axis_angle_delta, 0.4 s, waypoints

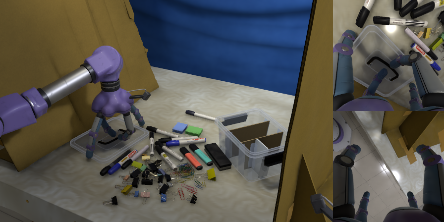R 536 -473 143, 26 17 -95, 59 -81 2, 195, tips 0 -110 179, 109 0 179, 0 109 179, -109 0 179. L 615 319 22, 1 -6 -100, 16 -99 6, 16, tips 0 18 163, 121 0 175, 0 -17 163, -121 0 175. Camera 57 -548 708, 58 64 -50, 74 -67 0

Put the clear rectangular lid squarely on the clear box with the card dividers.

right position: 0.0 0.0 0.0
left position: -0.2 1.0 -0.2; rotation: 0.99 0.16 0.00 14.4; gripper: 2.4; thumb: 0.0 0.4 0.0; index: 2.4 0.0 -1.7; middle: 0.0 -0.4 0.0; ring: -2.4 0.0 -1.7
